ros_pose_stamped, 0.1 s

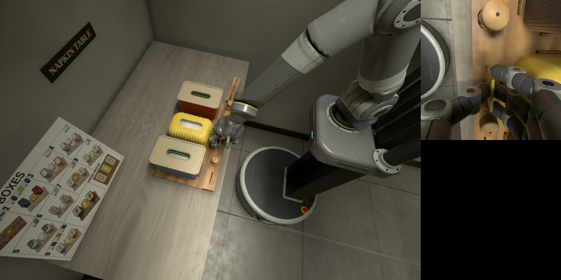R 499 130 82, 18 0 -98, 98 0 18, 0, tips 0 -12 175, 30 8 178, 0 10 178, -30 9 178. Base. Camera 490 553 836, 7 -48 -88, -96 -26 7
pose: {position: {x: 0.4991, y: 0.1299, z: 0.0821}, orientation: {x: 0.705, y: 0.703, z: 0.063, w: 0.063}}
gripper: {position: 0.0000}
thumb: {thumb_x: 0.0000, thumb_y: -0.0123, thumb_z: 0.1751}
index: {index_x: 0.0303, index_y: 0.0081, index_z: 0.1777}
middle: {middle_x: 0.0000, middle_y: 0.0102, middle_z: 0.1780}
ring: {ring_x: -0.0303, ring_y: 0.0090, ring_z: 0.1782}
base: {forward: 0.0000, left: 0.0000, turn_left: 0.000}

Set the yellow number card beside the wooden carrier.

pose: {position: {x: 0.4994, y: 0.1302, z: 0.0775}, orientation: {x: 0.704, y: 0.703, z: 0.068, w: 0.070}}
thumb: {thumb_x: 0.0000, thumb_y: -0.0047, thumb_z: 0.1718}
index: {index_x: 0.0303, index_y: 0.0049, index_z: 0.1765}
middle: {middle_x: 0.0000, middle_y: 0.0045, middle_z: 0.1758}
ring: {ring_x: -0.0303, ring_y: 0.0056, ring_z: 0.1770}
